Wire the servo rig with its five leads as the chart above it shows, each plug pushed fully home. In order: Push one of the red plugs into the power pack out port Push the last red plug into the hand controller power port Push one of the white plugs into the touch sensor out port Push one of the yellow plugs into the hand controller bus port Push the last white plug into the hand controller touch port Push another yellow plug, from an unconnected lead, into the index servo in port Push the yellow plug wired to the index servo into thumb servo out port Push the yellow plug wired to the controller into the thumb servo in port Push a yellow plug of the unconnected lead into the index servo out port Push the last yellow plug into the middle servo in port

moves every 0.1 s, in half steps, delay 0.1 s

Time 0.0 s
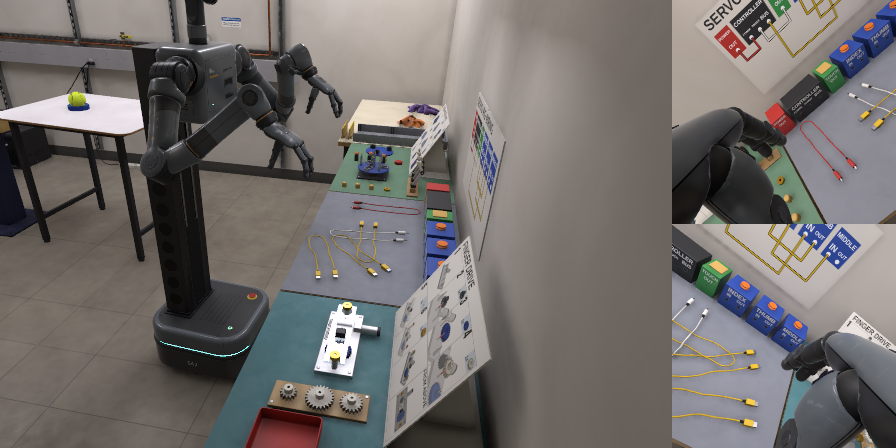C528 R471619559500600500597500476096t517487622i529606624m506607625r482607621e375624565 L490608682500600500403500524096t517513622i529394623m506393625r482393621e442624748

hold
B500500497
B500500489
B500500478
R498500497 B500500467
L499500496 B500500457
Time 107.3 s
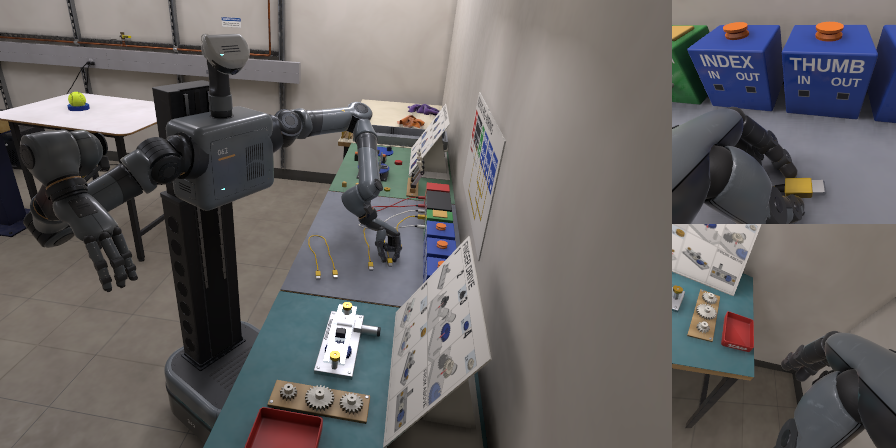C528 R401619425500600500578500438096t517487622i529606623m506607625r482607621e338633486 L550694564507586450407488466006t517469624i525438625m506456575r487460567e522605655

Lt499494499i499504500
Lt499497499i500501500
Lt500487496i499510496m500500498r500500498
L502496503t502477492i498520491m500500497r500500497
L502484503t503470488i498526487m500500497
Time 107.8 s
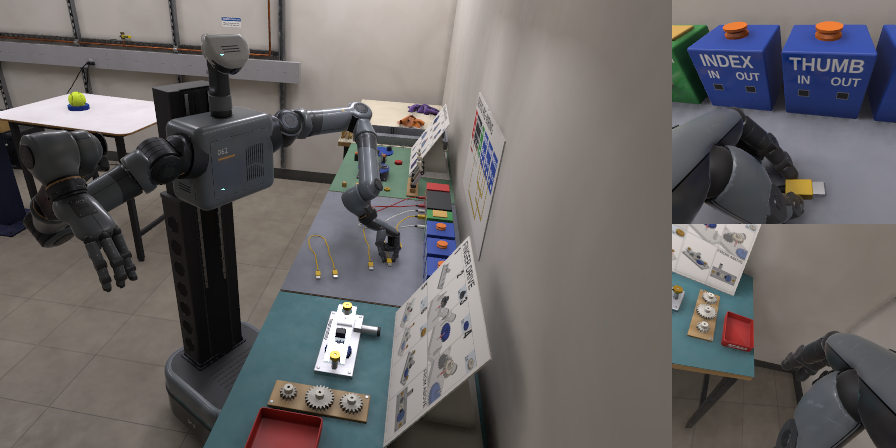C528 R401619425500600500578500438096t517487622i529606623m506607625r482607621e338633486 L550694564507586450407488466002t517467624i525441625m506456574r487460566e522605655

L502466506500494500500t504475490i498522489m500500497r500500497
L502452513500484500500t506483494i499516493m500500497r500500497
L503452520500470500500t507489497i499512496m500500497r500500497
L502460529500456500500t507487496i499513495m500500497r500500497
L504470532500448500500t506483494i499516493m500500497r500500497
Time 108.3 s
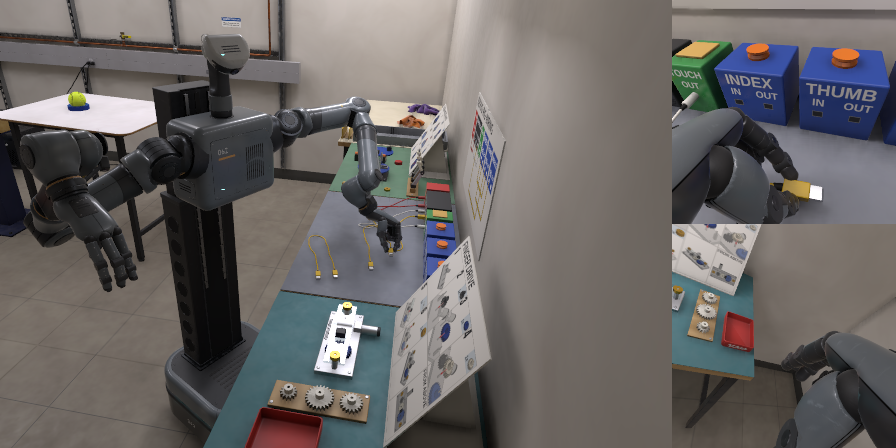C528 R401619425500600500578500438096t517487622i529606623m506607625r482607621e338633486 L551685567513586451412488455000t514465623i525441624m506456570r487460562e520601657

L506480531500446500500t505480493i498520492m500500497
L507488532500446500500t505478491i498522490m500500497r500499498
L507494532500444500500t506475490i498524489m500500497r500499498e516514475
L507496530500444500500t507473488i498526486m500499498
L510498530501444502500r500499499
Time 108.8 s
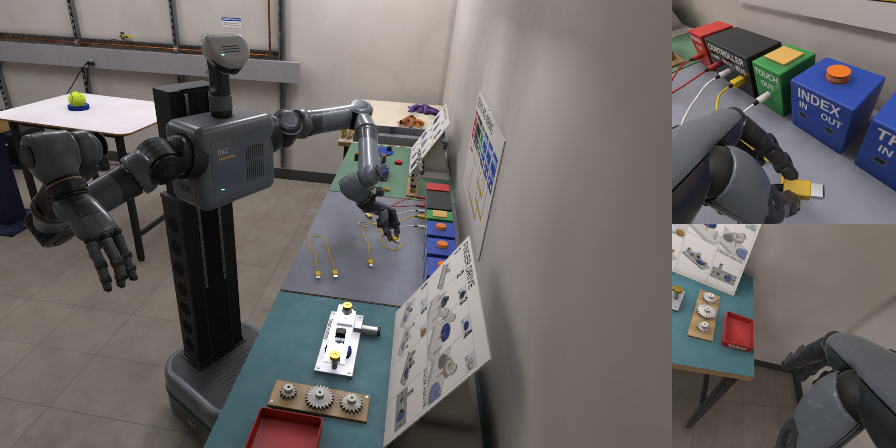C528 R401619425500600500578500438096t517487622i529606623m506607625r482607621e338633486 L553680576535586463444487418000t515465623i525441625m506456565r487459558e523603653

L513504530503444500500m500499499
L515508529502444499500r500499499
L517512530500446500500
L523514530500450500500
L528518527500458500500
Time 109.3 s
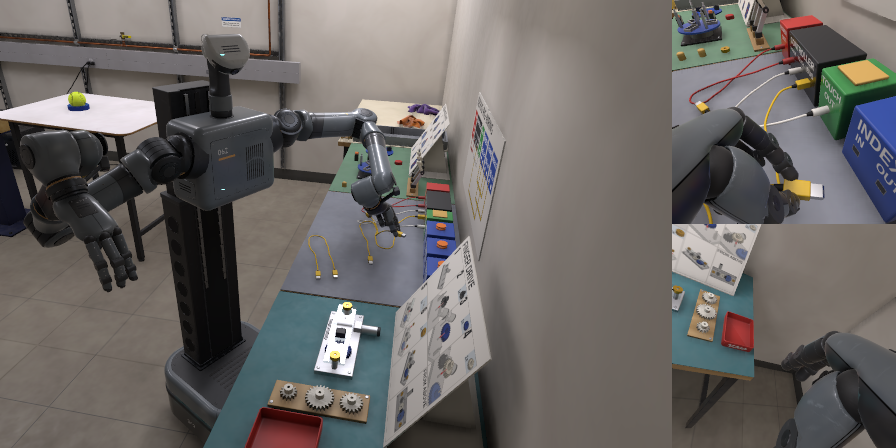C528 R401619425500600500578500438096t517487622i529606623m506607625r482607621e338633486 L557681585548586486493487401000t515465623i525442624m506455563r486458557e527609647

L533522520500472500500
L536520511500484500500
L534514502t508476490i498523488
L529506498t508483494i499517493r500499500
L523500498t508488496i499512495
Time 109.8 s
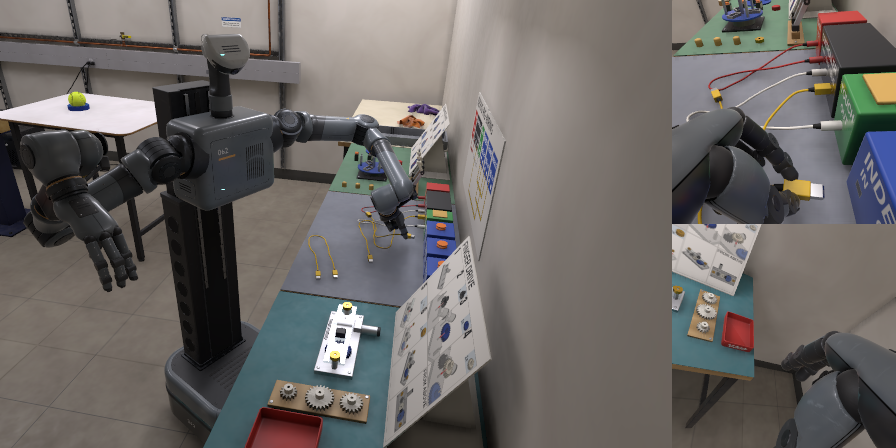C528 R401619425500600500578500438096t517487622i529606623m506607625r482607621e338633486 L566686590550587498517488402000t515465623i525442624m506455563r486458556e528613643

L513500498
Lt505487496
Lt502487496
L500498500
hold
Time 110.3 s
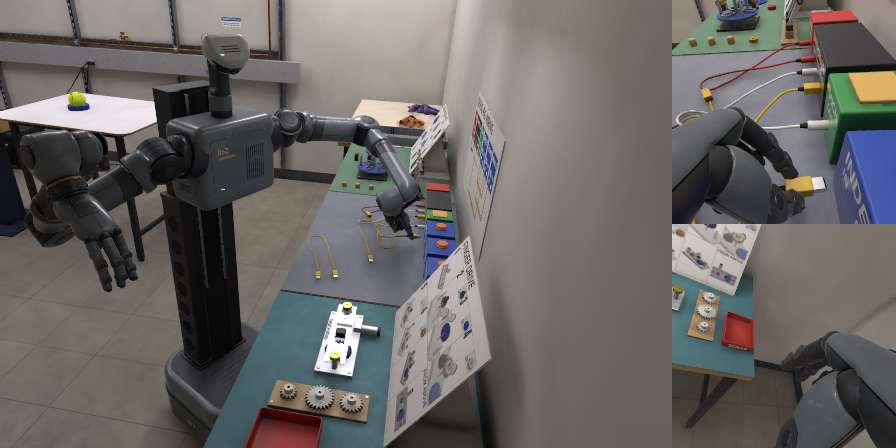C528 R401619425500600500578500438096t517487622i529606623m506607625r482607621e338633486 L569686589550586497516487402002t519466624i525441624m506455563r486457556e528613642

hold
hold
hold
L504500495504504499500
L507500492509508498500
L510500493
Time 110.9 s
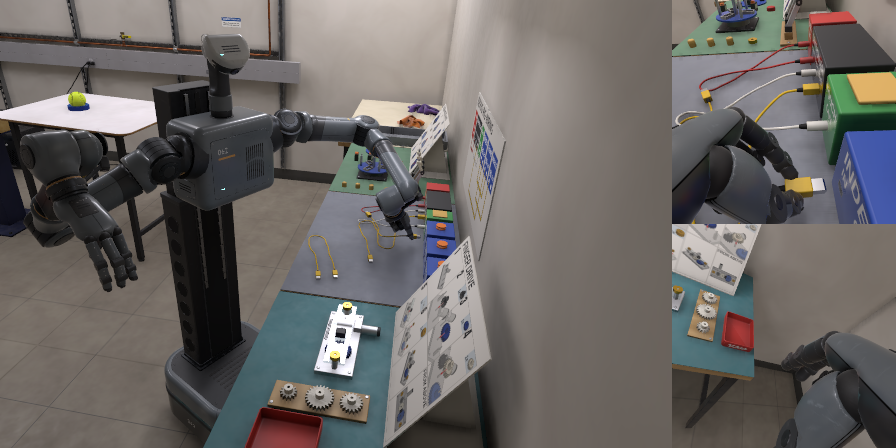C528 R401619425500600500578500438096t517487622i529606623m506607625r482607621e338633486 L569686589551586498515489402002t518466623i525441624m506455563r486457556e528613642

L510500497502502499500
L504500499500502500500
L500500500
hold
hold
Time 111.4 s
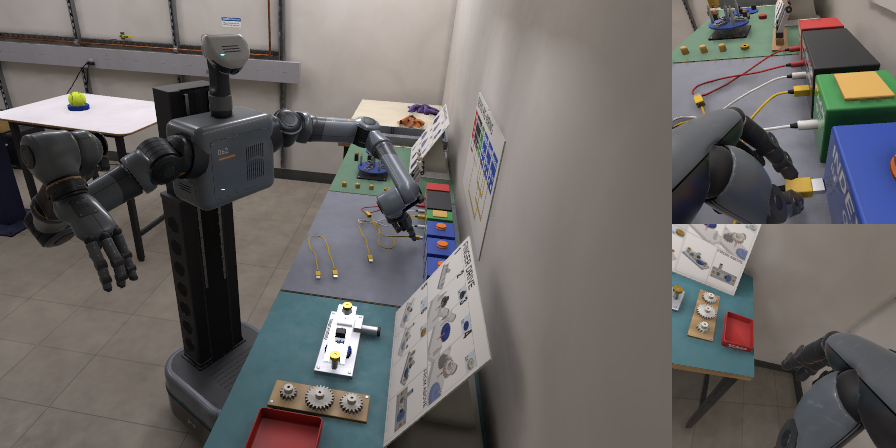C528 R401619425500600500578500438096t517487622i529606623m506607625r482607621e338633486 L571686588551586499512491401002t518466623i525441624m506455563r486457556e529614640

L506498501
L508498501
L507498500
L506500498
L507500500
L507500500
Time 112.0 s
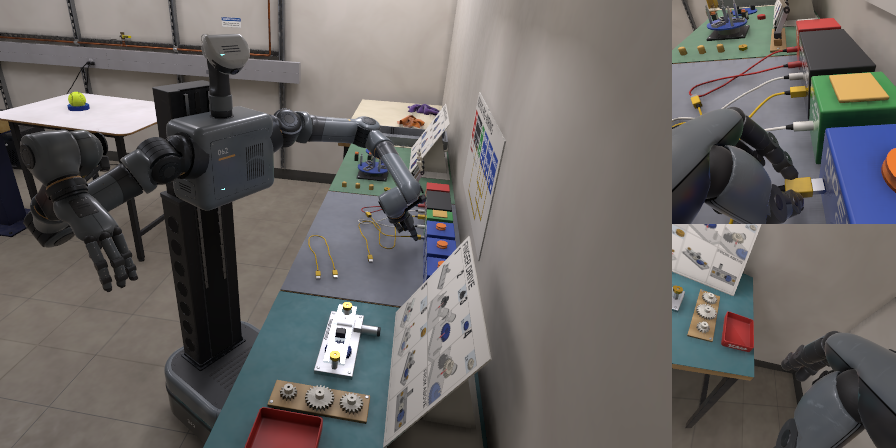C528 R401619425500600500578500438096t517487622i529606623m506607625r482607621e338633486 L573686588551586499512491401002t518466623i525441624m506455563r486457556e529614640

L507500500
L507500500t502485496i499514495
Lt502483494i498517493
L504502499t503480493i498520492
Lt504478492i498523490
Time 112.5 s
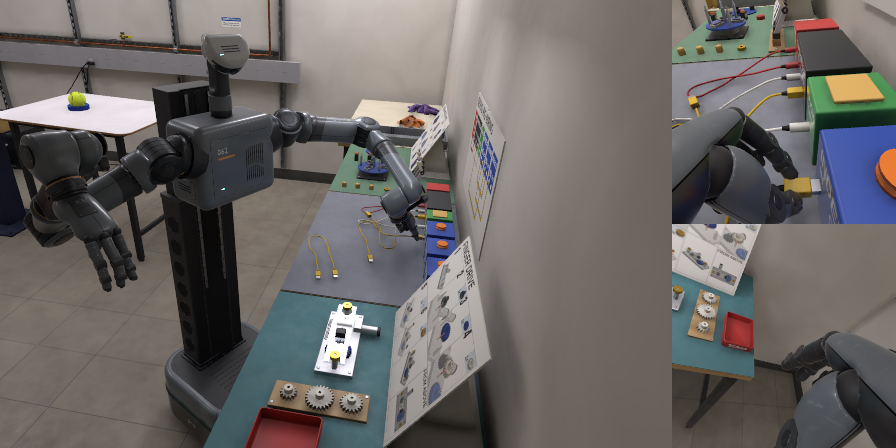C528 R401619425500600500578500438096t517487622i529606623m506607625r482607621e338633486 L574686588551586499512491401001t517465623i525441624m506455563r486457556e529614640

Lt505476491i498525488
L503500498500498500500t506474489i498528486
L509500496500490500500t506474489
R502500499 L514500492500480500500
L517502490500476500500
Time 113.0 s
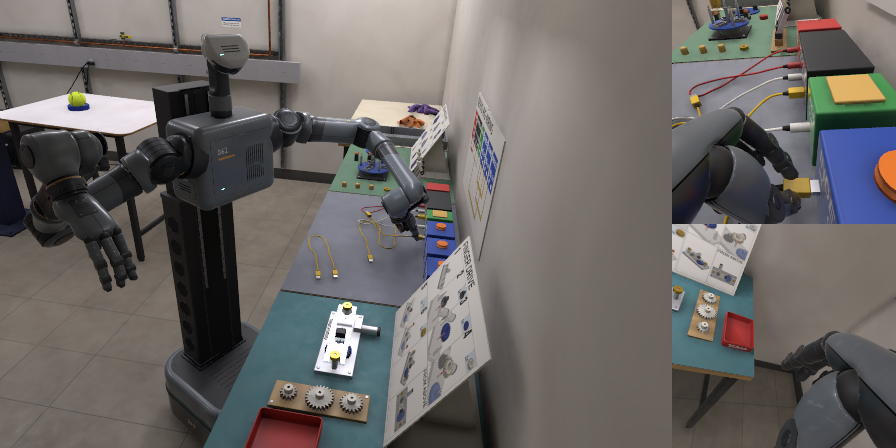C528 R401619425500600500578500438096t517487622i529606623m506607625r482607621e338633486 L574686588551586501516491402000t516464623i525441625m506455563r486457556e529614639

L517502490499476498500
L520502490499482498500
L522504493499490498500
L524504495
R504500499 L521504494t510477491
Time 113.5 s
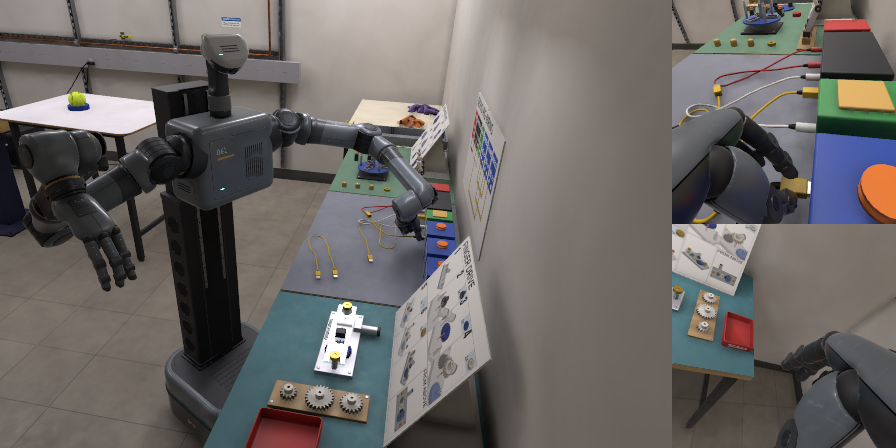C528 R400619425500600500578500438096t517487622i529606623m506607625r482607621e338633486 L577686587550586510533491406000t514462622i525440625m506455563r486457556e531617633

hold
hold
hold
L505504496t509484494i498523490
L496504501t503495498i499508497
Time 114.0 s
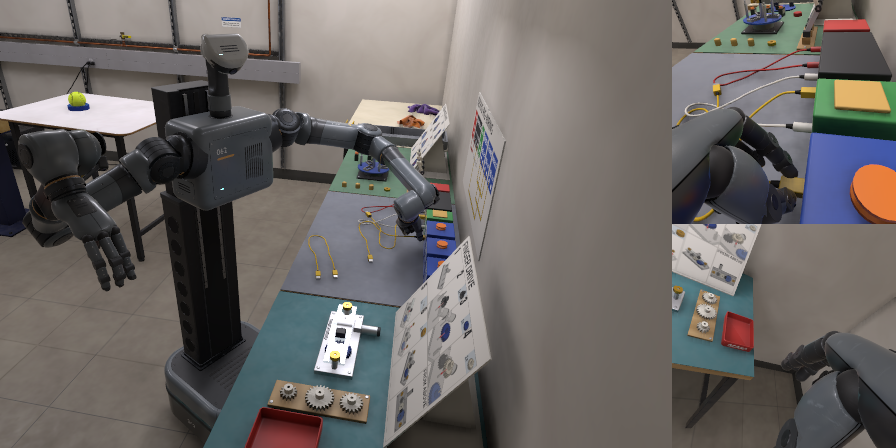C528 R400619425500600500578500438096t517487622i529606623m506607625r482607621e338633486 L577686587550586510534491406000t513461622i525439625m506455563r486457556e531618632

L493504500t499500500i500499500
L492504499t499501500i500499500
L487500500t499501500i500499500
L484494502t500502500i500499500e501486504
R500500500 L482482503t500507500i500496499m500501502r500501502e502474506
